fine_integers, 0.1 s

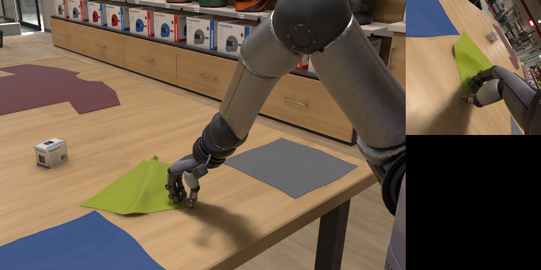R 426 -320 12, 0 0 -100, 84 -55 0, 20, tips 12 23 104, 18 56 105, 3 56 105, -11 57 102. Camera 338 458 473, 6 -92 -38, -100 -6 0
42557,-31951,1224,27631,14886,58,1964,1246,2343,10434,1783,5564,10487,316,5571,10486,-1096,5661,10197

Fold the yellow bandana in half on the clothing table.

42506,-31893,926,27674,14909,20,2043,1238,2273,10429,1783,5566,10587,384,5578,10468,-1094,5667,10194
